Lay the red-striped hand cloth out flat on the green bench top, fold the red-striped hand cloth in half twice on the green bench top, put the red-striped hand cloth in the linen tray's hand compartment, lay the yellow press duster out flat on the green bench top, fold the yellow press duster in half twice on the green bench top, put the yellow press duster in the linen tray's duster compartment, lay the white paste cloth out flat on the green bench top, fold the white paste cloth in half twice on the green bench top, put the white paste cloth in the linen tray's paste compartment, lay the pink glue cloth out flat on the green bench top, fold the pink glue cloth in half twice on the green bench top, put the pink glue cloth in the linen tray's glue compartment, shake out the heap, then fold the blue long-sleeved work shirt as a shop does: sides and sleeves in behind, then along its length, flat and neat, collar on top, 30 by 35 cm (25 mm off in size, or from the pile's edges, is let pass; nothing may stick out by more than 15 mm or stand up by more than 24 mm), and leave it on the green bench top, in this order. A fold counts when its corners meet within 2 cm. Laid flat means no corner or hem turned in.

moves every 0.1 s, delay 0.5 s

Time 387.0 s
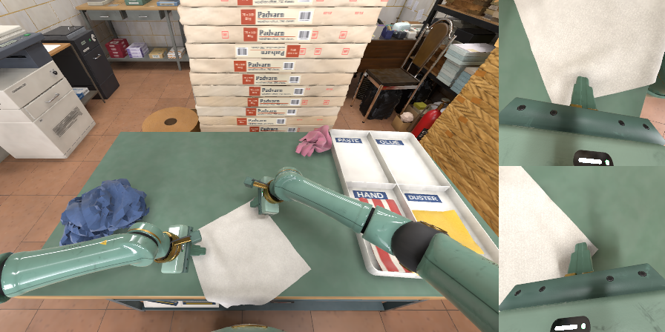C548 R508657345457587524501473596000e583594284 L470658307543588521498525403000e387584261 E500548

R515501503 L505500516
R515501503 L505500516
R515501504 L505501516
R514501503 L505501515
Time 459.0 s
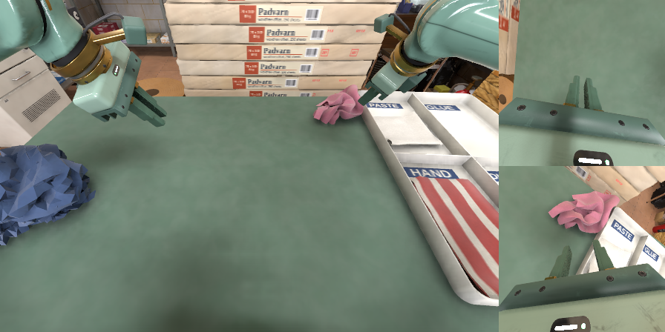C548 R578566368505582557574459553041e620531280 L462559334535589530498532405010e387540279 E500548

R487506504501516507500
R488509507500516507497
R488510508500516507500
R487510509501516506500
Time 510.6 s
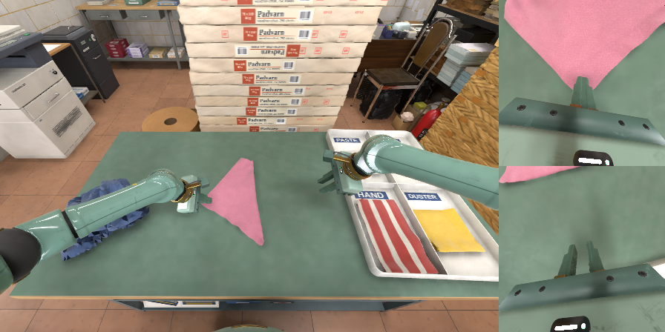C548 R561631344466591526501473596020e623564277 L469657348543586529497533406000e402588276 E500548

L498500484
L498500484499500500500
L498501484
L498501483499500500500
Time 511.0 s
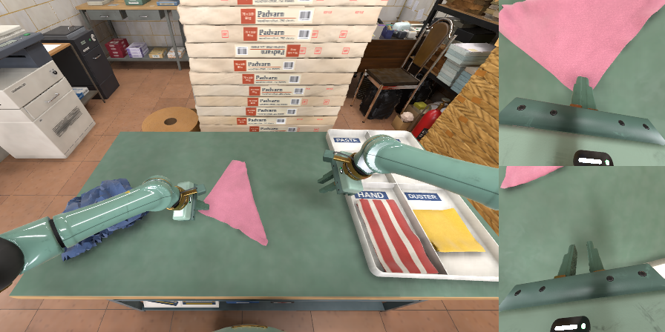C548 R561631344466591526501473596020e623564277 L468657342543586528498532405000e399588273 E500548

L499501483498500500500
L501501483
L502501484
L502501483
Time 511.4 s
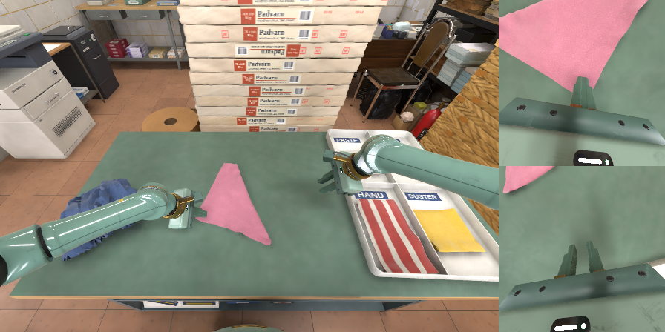C548 R561631344466591526501473596020e623564277 L467657335543586527497532405000e395587269 E500548

L502500483499500500500
L501500485
L500500491
hold
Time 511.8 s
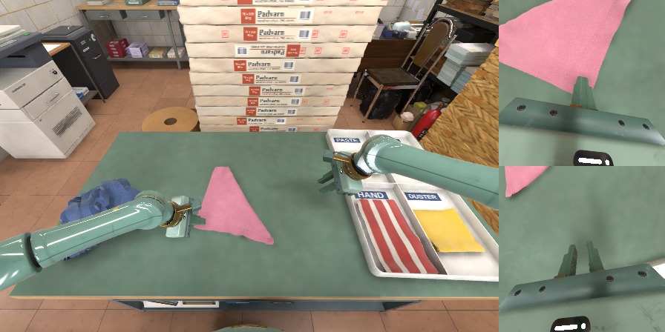C548 R561631344466591526501473596020e623564277 L467657329543586526498530405000e392587266 E500548

hold
hold
hold
R484504489500500502495
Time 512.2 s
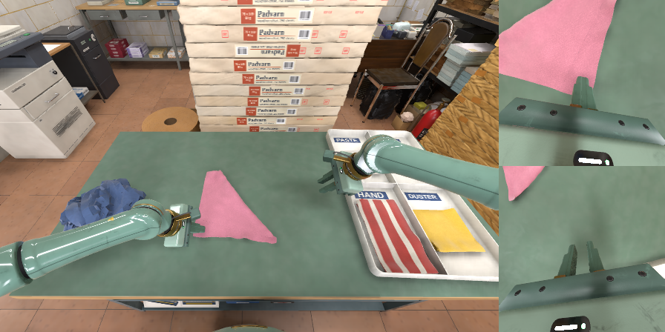C548 R561631344466591526501473596020e623564277 L467657322543587526498529404000e390587262 E500548

R469509478500499503490
R462512473500499503500
R462512474500499503497
R462513474500499503500
R462512474500499503495
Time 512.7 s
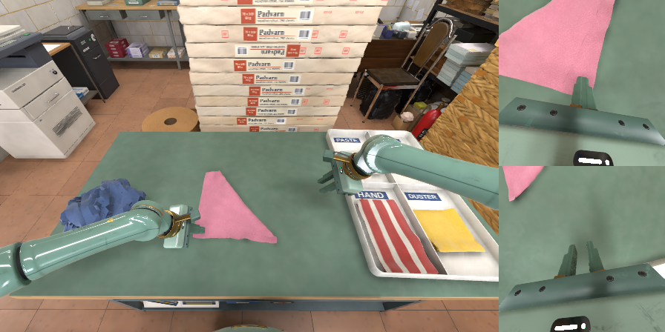C548 R560631344466590526501473596020e623564277 L467657322543587525498529404000e390587262 E500548

R462512474500499503500
R465512474500499503500
R474514479
R482515485500500501500
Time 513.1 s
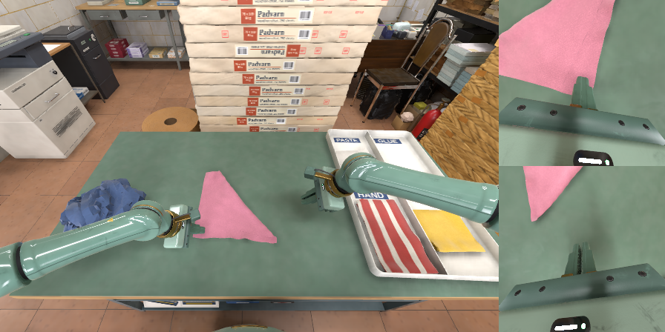C548 R544637333462589525501473596004e621568277 L467657322543587525498529404000e390587262 E500548

R486517488
R487517488
R486517488
R486516489
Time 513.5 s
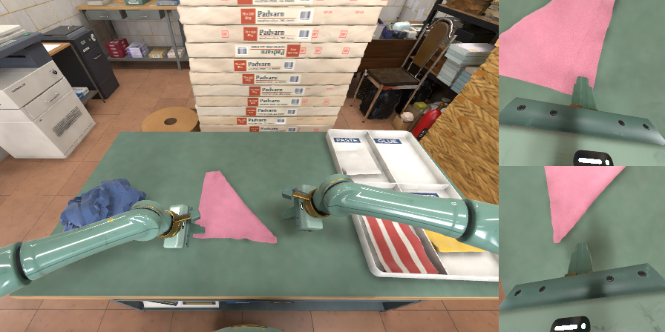C548 R529642322458587525501473596000e616576278 L467657322543587525498529404000e390587262 E500548

R491513493
R496508497
R499507499
R500507499
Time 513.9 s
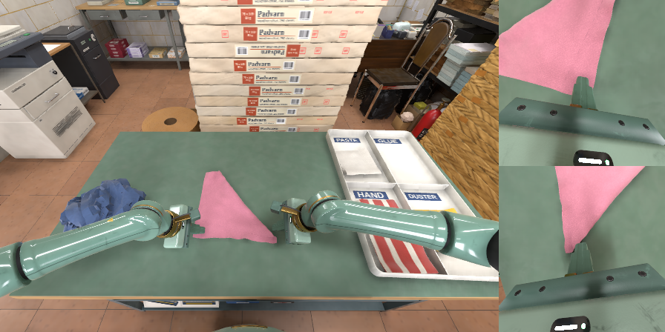C548 R523649317457587525501473596000e611582278 L467657322543587525498529404000e390587262 E500548

R499507499
R499506500
R499504500
hold
